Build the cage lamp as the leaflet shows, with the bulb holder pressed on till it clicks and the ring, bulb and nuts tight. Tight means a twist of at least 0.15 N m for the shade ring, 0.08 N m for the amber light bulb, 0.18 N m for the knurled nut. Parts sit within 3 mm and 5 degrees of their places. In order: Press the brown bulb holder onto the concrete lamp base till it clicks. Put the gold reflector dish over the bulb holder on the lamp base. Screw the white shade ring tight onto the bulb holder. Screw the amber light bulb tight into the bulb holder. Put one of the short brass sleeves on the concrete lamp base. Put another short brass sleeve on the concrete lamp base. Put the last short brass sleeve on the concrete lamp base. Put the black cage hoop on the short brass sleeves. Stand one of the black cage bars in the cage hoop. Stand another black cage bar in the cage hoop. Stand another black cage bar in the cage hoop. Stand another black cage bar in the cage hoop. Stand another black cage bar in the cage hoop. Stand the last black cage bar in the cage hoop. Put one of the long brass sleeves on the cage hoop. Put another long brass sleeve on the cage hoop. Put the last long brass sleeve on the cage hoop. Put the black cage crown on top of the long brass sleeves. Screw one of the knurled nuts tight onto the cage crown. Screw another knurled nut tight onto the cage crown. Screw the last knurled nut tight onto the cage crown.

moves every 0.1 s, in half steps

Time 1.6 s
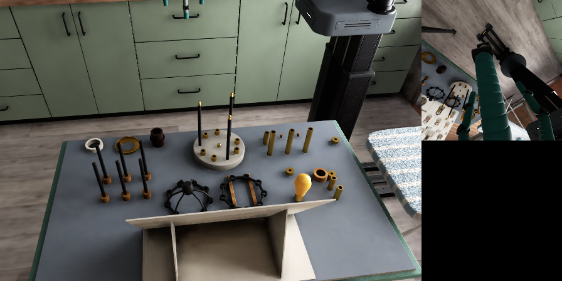C544 R474636552499600500487500599128e531545560

hold
B501500502
B503500507
B507500514
B510500522
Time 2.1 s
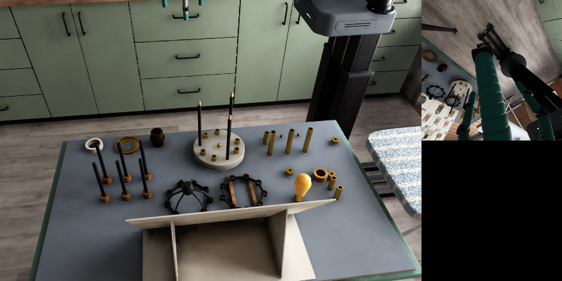C544 R474636549499600500485500599128e530545558

B514500529
B517499536
B521498542
B524498548
B528497554
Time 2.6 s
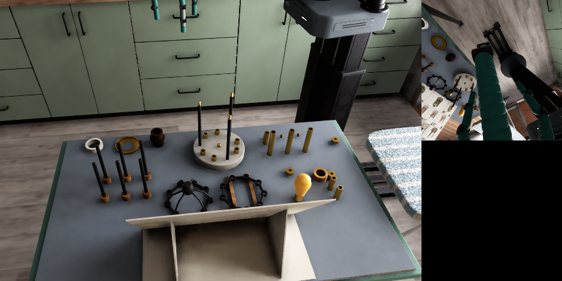C544 R471636528499600500471500596128e525545544

B531495559
B534493564
B537490569
B540487573
B542485576
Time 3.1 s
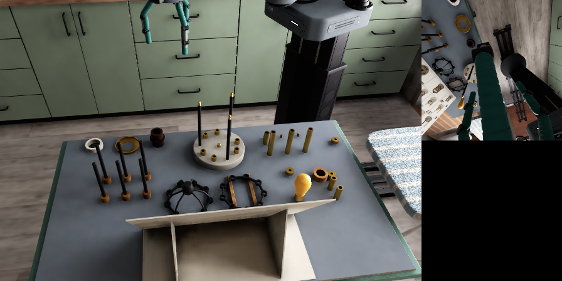C544 R470636490500600500446500584128e518545523

B543481578
B543477581
B543475583
B543472584
B541468584
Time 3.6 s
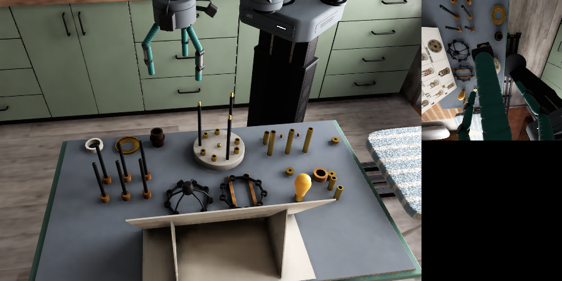C544 R477636455500600500423500563128e513545501

B538466584
B535464583
B532463581
B529463579
B525463576
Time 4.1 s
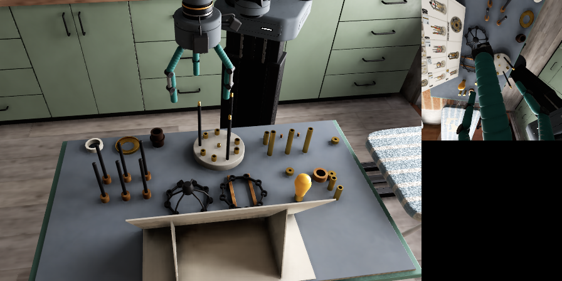C544 R492636433500600500407500537128e512545487

B521464573
B518466569
B515468565
B511470560
B509473554
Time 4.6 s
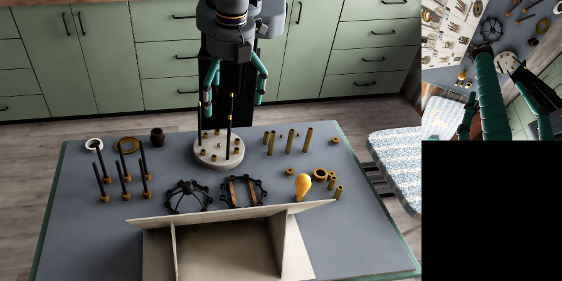C544 R507636425500600500401500515128e516545481

B507476548
B505479542
B504483536
B502486530
B501490523
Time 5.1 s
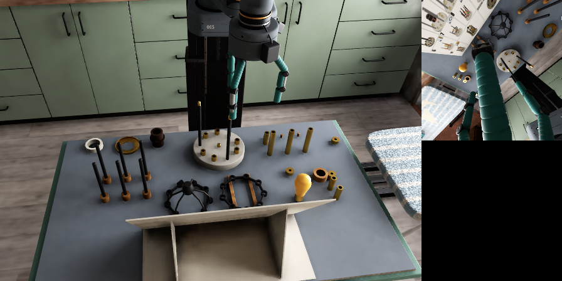C544 R520636425500600500400500498128e519545481

B501493515
B500497508
hold
hold
hold
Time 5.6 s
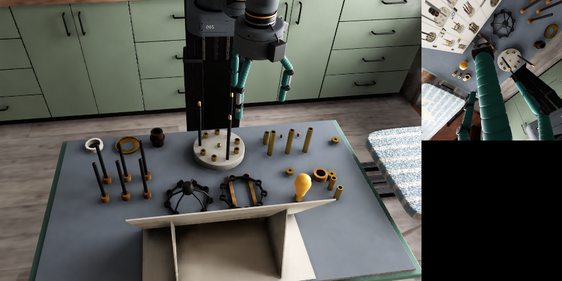C544 R522636425500600499400500496128e520545482

hold
R496488501
R493480506500500500487
R479490517500502500500
R463510527500504500475
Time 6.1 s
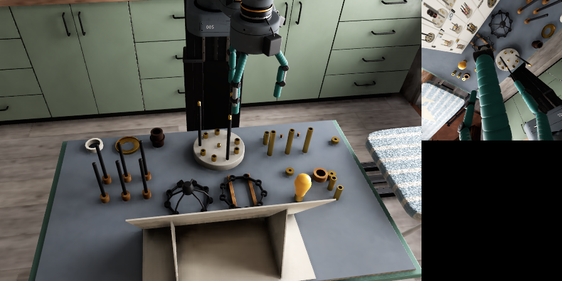C544 R519634427500600499400500497118e518544484

R443528538500506500500
R431542549502508500474
R426550552502510500500
R426550552500508500479
R426550554500508500500
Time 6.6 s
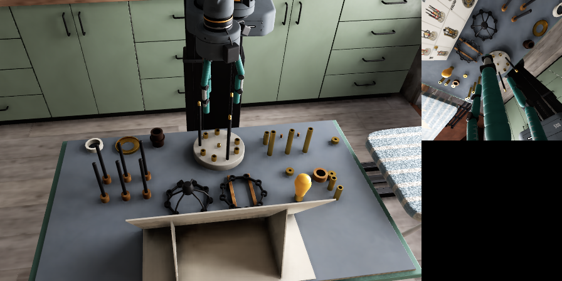C544 R500646440501600499400501505080e510541489

R426548554500508502479
R426550552500508502500
R426550552502508500485
R424550552502510500500
R424550552500510502500
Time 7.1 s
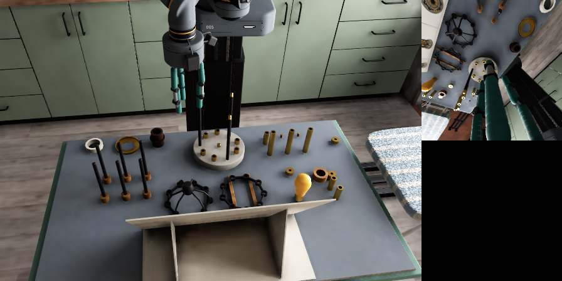C544 R481659453501600500401501512054e498542489

R426550554500508502500
R428550553500508502500
R430554551500508502500
R433562546500508500500
R443574540500506500500
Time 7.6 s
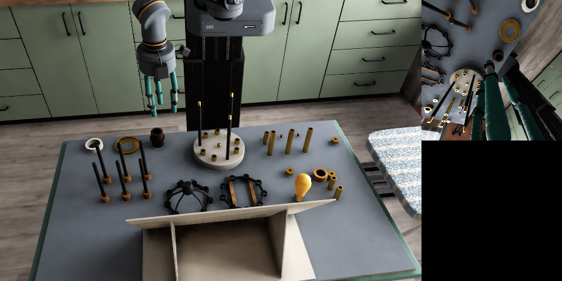C544 R461674466500600499402501520054e478547487

R454582531500504502500
R470584521
R484580512500502502500
R493560504
R498536500
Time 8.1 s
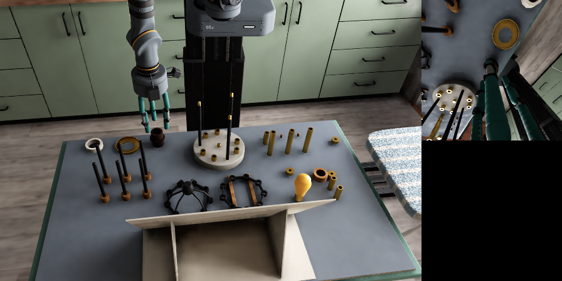C544 R453696471500600500403500522054e461563479

R500516500
hold
hold
hold
hold
R500508500
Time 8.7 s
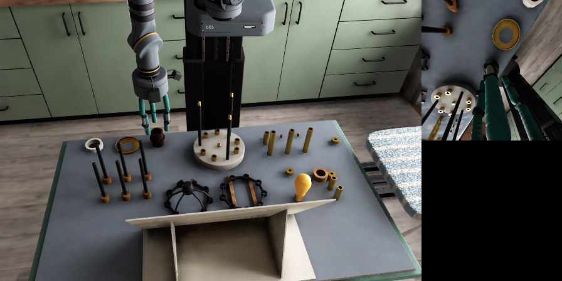C544 R453697472500600500402500522054e461565479

R500516498
R498530498
R498538498
R500532500
R500520500
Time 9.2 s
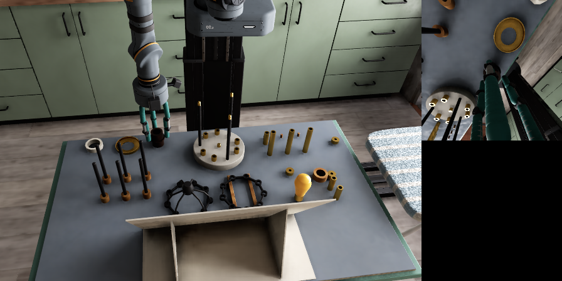C544 R453704471500600500402500522054e459572477

R500510500
hold
hold
R500498500500502500475
Re524506517
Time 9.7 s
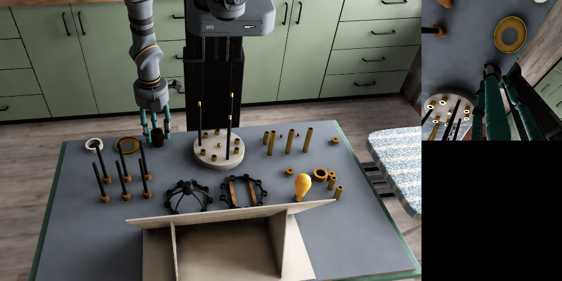C544 R453706471500600500403500522054e459574477

R500500500
Re524504517
hold
hold
hold
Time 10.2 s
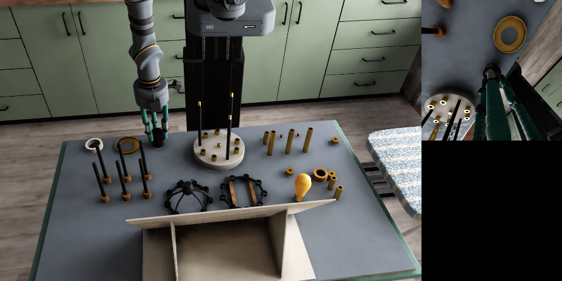C544 R453706471500600500403500523037e459574477

hold
hold
hold
R500488500
R500472500
R500450500e537460526
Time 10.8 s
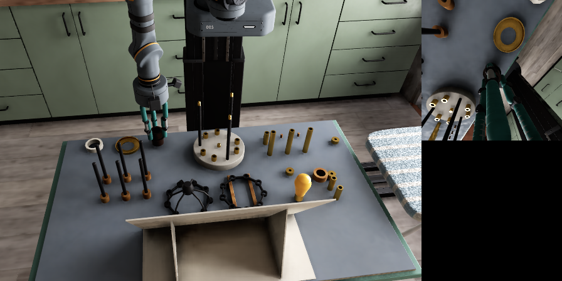C544 R453704471500600500403500523037e460571478

R500436500
R502442502
R500462500
R498484498
R498496500
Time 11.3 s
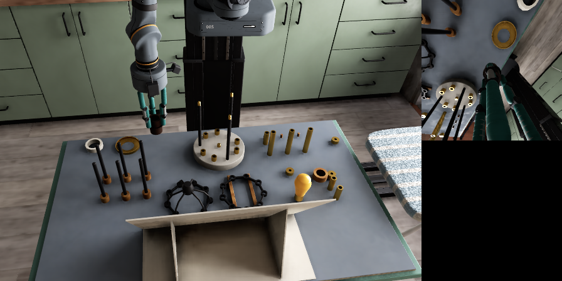C544 R453691471500600500403500523037e467561483

hold
hold
R500486500
R500468500
R500442500
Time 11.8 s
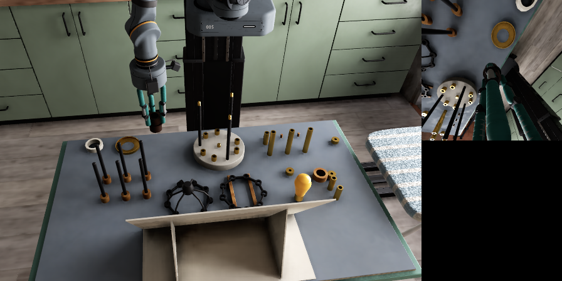C544 R453688471500600500403500523037e469558485

R502420500
R510404498
R519398496
R539404493
R561418490
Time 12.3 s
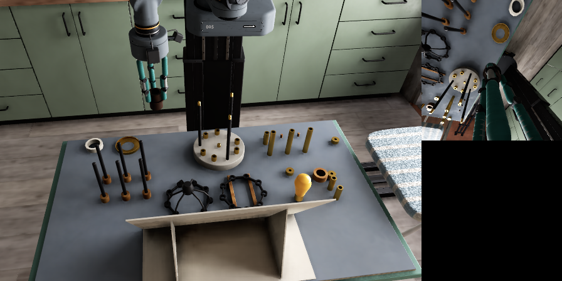C544 R457663471500600499403500523037e484542495

R580436484
R594452480
R602464479
R604470480
R604480480
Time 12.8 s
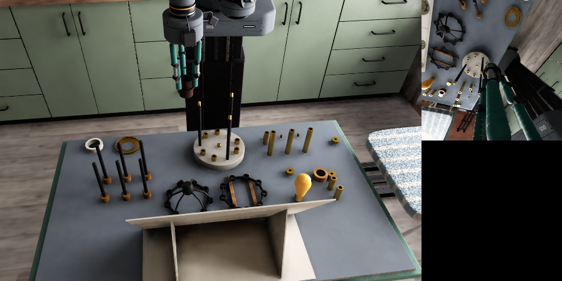C544 R479650466499600500403499523037e506536503

R602494479
R590526481
R572560483
R543588490
R518602496
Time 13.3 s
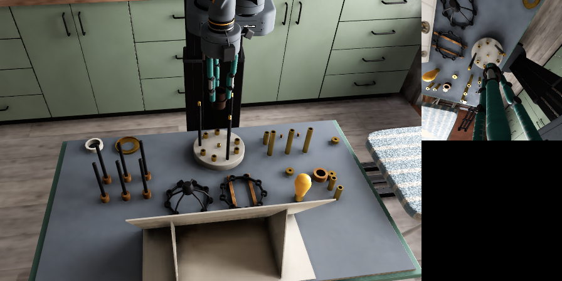C544 R504660462500600501403500523037e515540496

R502608500
R498606500e478566429
R498600500e480572439
R500590502e482566447
R498566500e488552464
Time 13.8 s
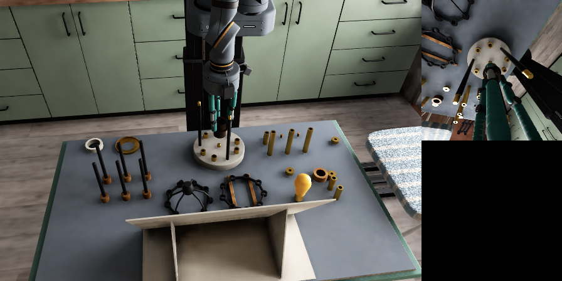C544 R505686462500600500403500523037e509557477

R496540499e494536485
R496518501
hold
hold
hold
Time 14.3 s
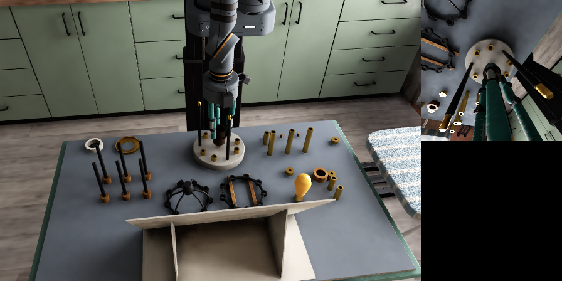C544 R504693462500600500403500523037e508562475

hold
R500506500
R500514500
R500520500
R500522500
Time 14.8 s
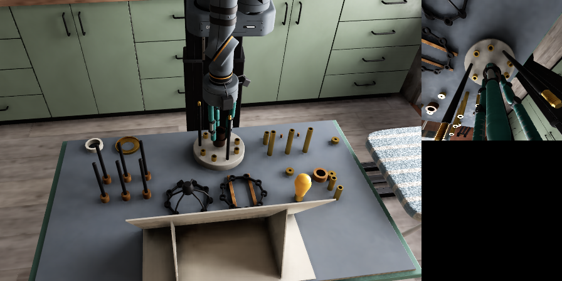C544 R504695462500600500403500523037e508564473

R500520500
R500520500
R500522500
R500524500
hold
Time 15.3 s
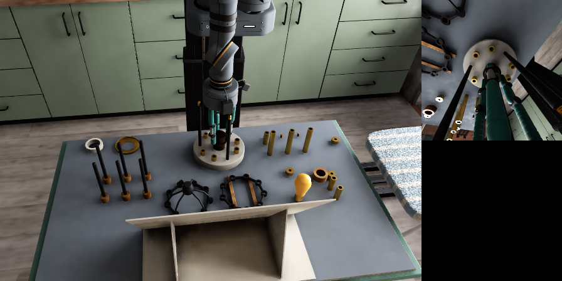C544 R504699462500600499403500523037e507568472

R500518500500500500500
hold
hold
R500512500
R500506500
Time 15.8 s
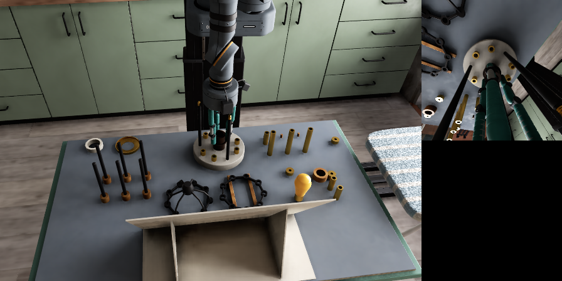C544 R504699462500600499403500523037e508568472

R500502500e515506529
R500496500e516502533
Re508502519
hold
R500496500500500500500
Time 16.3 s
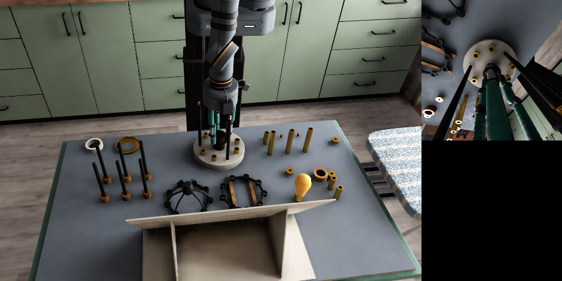C544 R504699462500600499403500523037e510569477

hold
hold
R500496500500500500515
R500496500500500500510
hold
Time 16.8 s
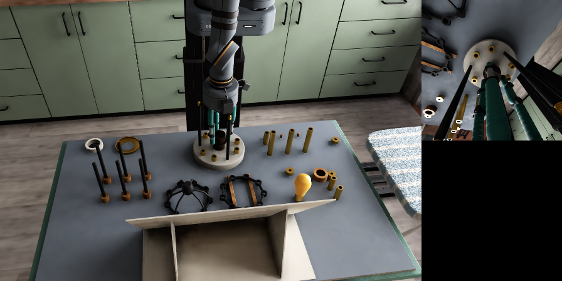C544 R504699462500600499403500523044e510568477

hold
hold
hold
R500488500
R500472500
R500448500
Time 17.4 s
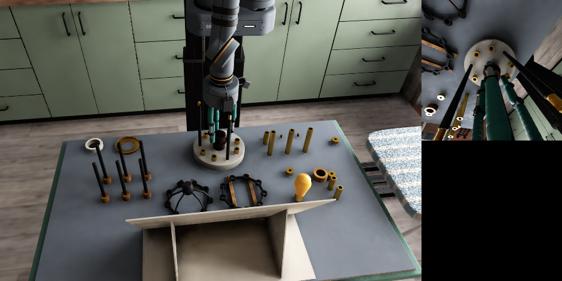C544 R504696462500600499403500523047e511566479

R498426500
R498410500
R498402500
R496398501
R490400500502500500513
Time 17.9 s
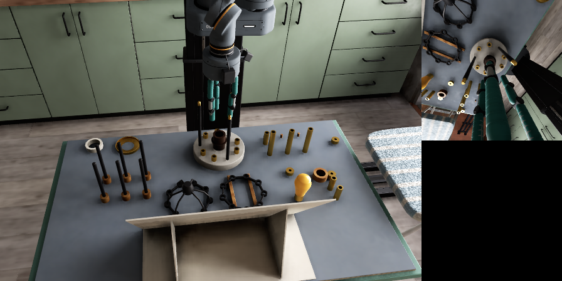C544 R504671462499600499403500523047e516548492

R466412504
R440430506502500500526
R417462507
R403492508502500500528
R397514509
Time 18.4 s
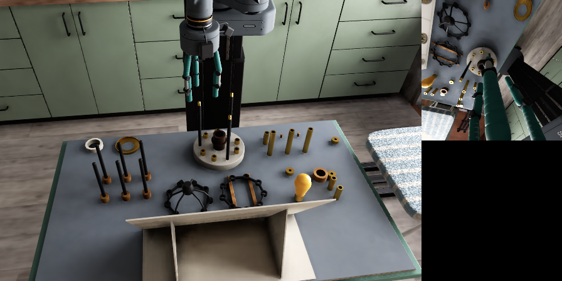C544 R487657463500600499403500522076e509541499

R397524509500502500517
R399526509
R399524509
R399526509e429528488
R399526509
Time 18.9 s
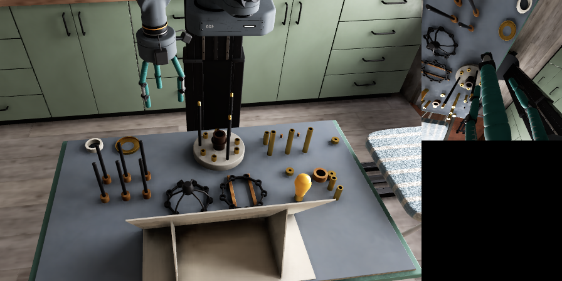C544 R462663465500600499403500523093e489547494

R402526510
R403530508
R410544509
R419560506
R439576504
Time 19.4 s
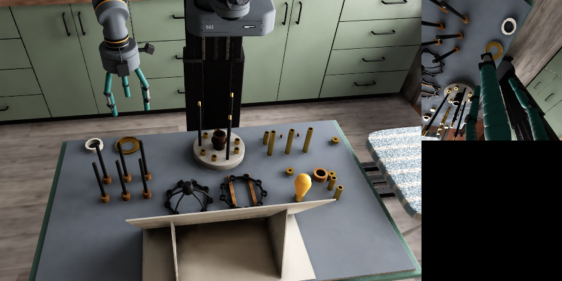C544 R436672467500600500403500523093e467557490

R458588504
R478596501
R492600500
R500596498
R502584498
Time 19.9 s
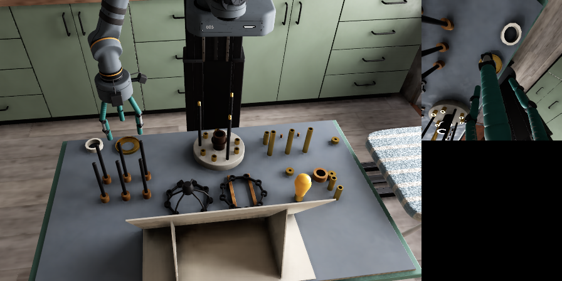C544 R428700468500600500403500523093e453576484

R502560498
R502536500
R502516500
hold
hold
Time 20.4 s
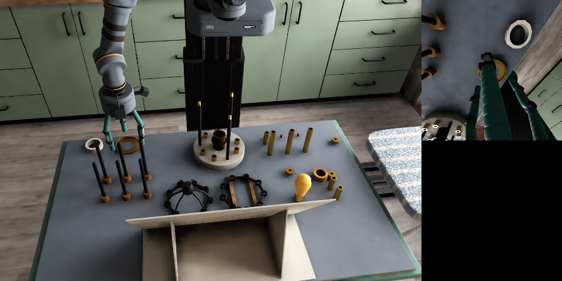C544 R428709468499600499403500523093e451583483

hold
hold
R500504500
R500510500
R500518500
R500522502e500522500
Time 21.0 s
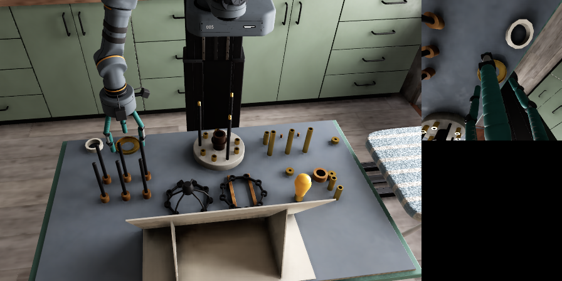C544 R428711468499600499403500523093e450585483

R500518500500498500500
R500512500
R500506500500500500500
hold
R500500500500500500478
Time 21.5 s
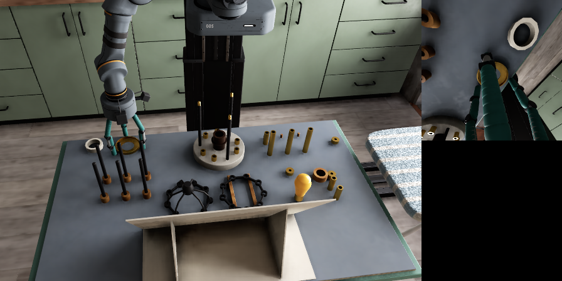C544 R428714468500600500403500523093e450588482

hold
hold
hold
hold
hold
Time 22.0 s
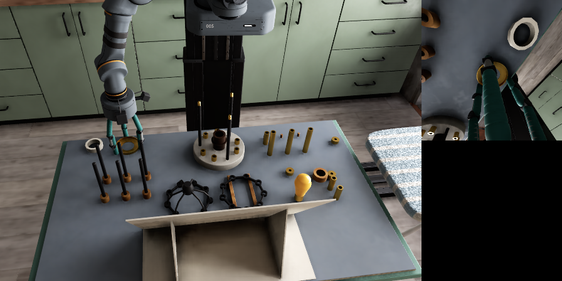C544 R428715468500600500403500523077e450588482

R500500500500500500493
R500500500500500500504
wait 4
R500486500
R500470500
R500450500
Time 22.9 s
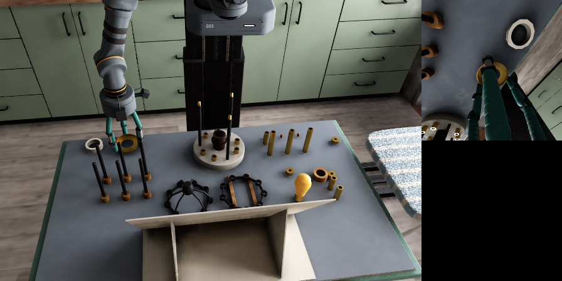C544 R428711468500600499403500523077e451585483

R500436500
R500444500
R500464502
R500484500
hold
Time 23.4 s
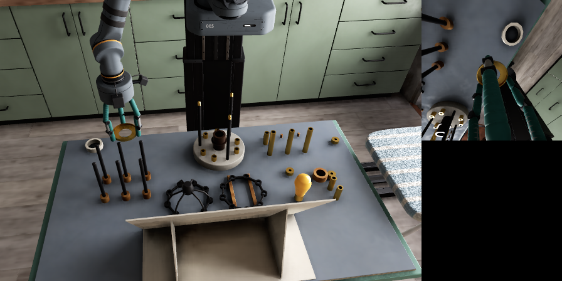C544 R428700468500600500403500523077e454576485

hold
hold
R500486500
R502472500
R506448501
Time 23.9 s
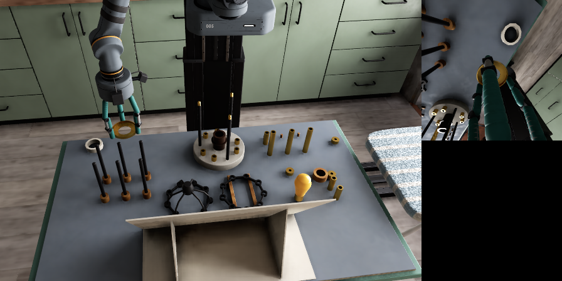C544 R428695468500600500403500523077e455573485

R514428499
R532416497
R549416497
R567424495
R579436494
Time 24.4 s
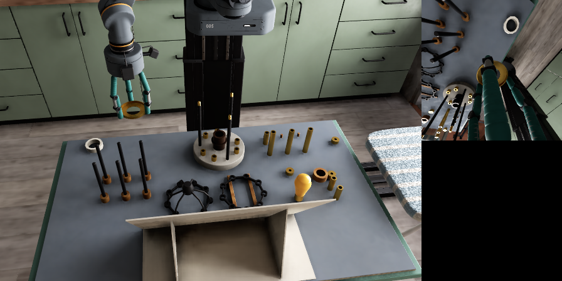C544 R438676467499600499403499523077e469556490

R588448492e583462514
R592456491
R597458492
R594458491
R594460491
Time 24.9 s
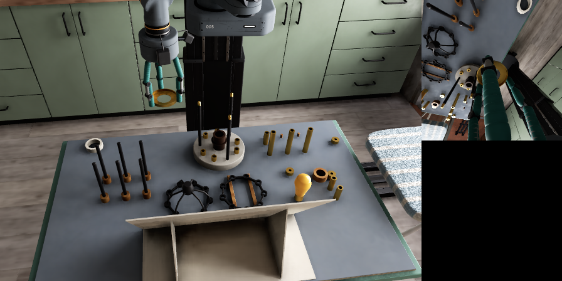C544 R466661465499600499403499523077e492546495

R594460491
R594460491
R595460493
R595466493
R594480491
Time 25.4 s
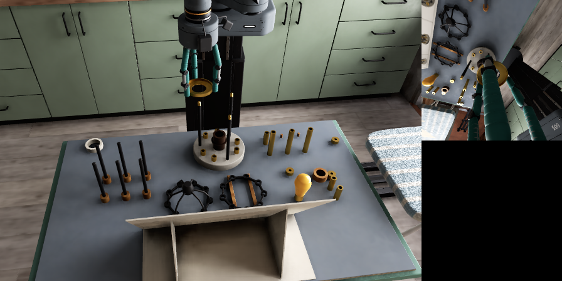C544 R492651463499600499403499523077e512539502

R584514491
R566548493
R540576497
R518592498
R506600499
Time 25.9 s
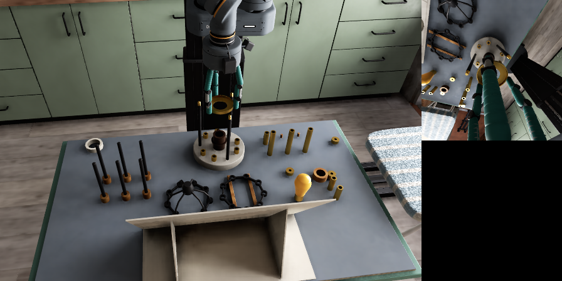C544 R504666462500600500403500523077e517545495

R500602500
R498596500e478564450
R498582500
R498558500
R498536500
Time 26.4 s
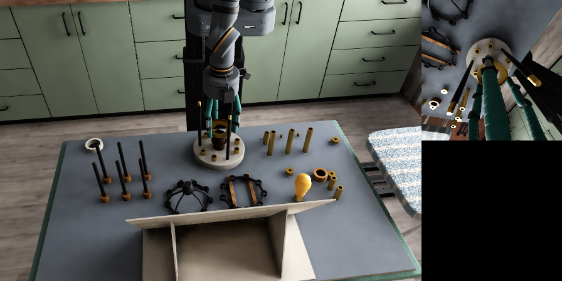C544 R505690462500600500403500523077e512560481

R498516500
R498504500
hold
hold
R500500500
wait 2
R500506500
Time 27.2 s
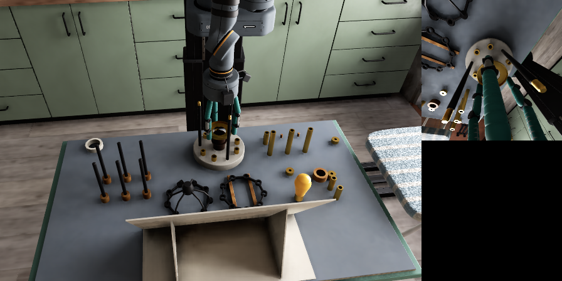C544 R504692462500600499403500523077e511562480

R500514500
R500520498
R500522498
R500522500
R500522500
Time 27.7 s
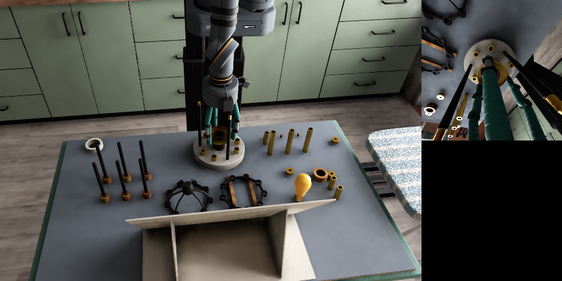C544 R504697462500600500403500523077e510566477

R500520500
R500518500
R500510500
hold
hold
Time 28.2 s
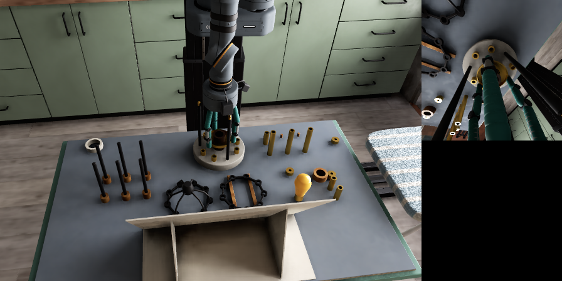C544 R504700462500600499403500523077e509569476

R500500500500500500514
R500500500500500500510
hold
hold
hold
hold
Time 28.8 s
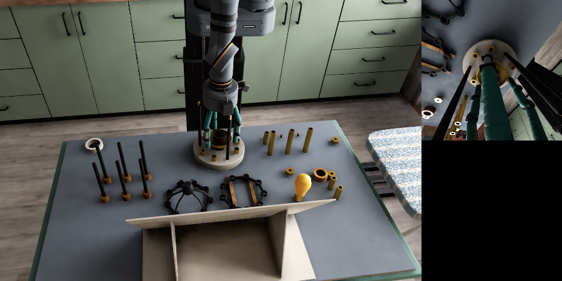C544 R504700462500600499403500523087e509569476

R500488500
R500470500
R500442500
R500420502
R500404500
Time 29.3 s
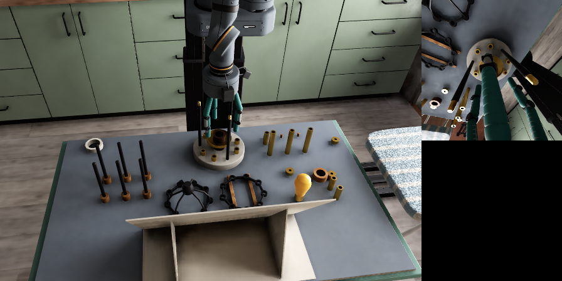C544 R504686462500600499403500523087e511559481

R500396500
R498392500
R490394500502496500487
R466408504502490500500
R439426504502482500481
